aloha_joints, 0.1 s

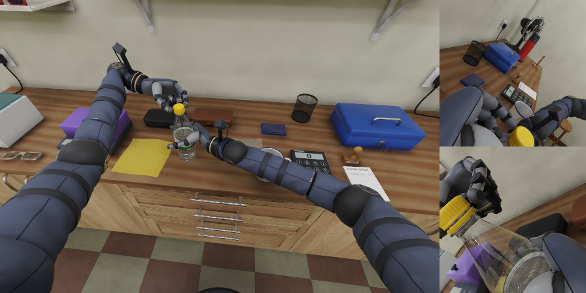R joints 58 11 -79 78 -140 6 -78, 566 212 939, -17 97 -17, 98 17 0, 72, tips 15 3 125, 21 89 125, 4 92 125, -12 91 122, -28 94 107. L joints 66 20 -15 38 102 -113 -3, 581 183 1048, -75 -59 -31, -62 78 0, 20, tips 16 -22 124, 15 -70 125, 6 -44 74, -10 -40 65, -21 -40 59. Torso joints 655. Camera 130 9 1367, 69 7 -72, 11 -99 0
[1.150, 0.354, -0.255, 0.663, 1.774, -1.972, -0.054, 0.21, 0.016, -0.022, 0.124, 0.015, -0.070, 0.125, 0.006, -0.044, 0.074, -0.010, -0.040, 0.065, -0.021, -0.040, 0.059, 1.004, 0.195, -1.371, 1.365, -2.448, 0.101, -1.353, 0.75, 0.015, 0.003, 0.125, 0.021, 0.089, 0.125, 0.004, 0.092, 0.125, -0.012, 0.091, 0.122, -0.028, 0.094, 0.107, 0.655]

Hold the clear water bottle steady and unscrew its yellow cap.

[1.184, 0.341, -0.321, 0.604, 1.811, -2.005, -0.102, 0.30, 0.015, -0.017, 0.124, 0.015, -0.077, 0.125, 0.006, -0.044, 0.074, -0.010, -0.040, 0.066, -0.021, -0.039, 0.060, 1.001, 0.194, -1.368, 1.365, -2.445, 0.102, -1.361, 0.74, 0.015, 0.000, 0.125, 0.021, 0.085, 0.125, 0.004, 0.087, 0.125, -0.012, 0.086, 0.122, -0.027, 0.090, 0.108, 0.655]
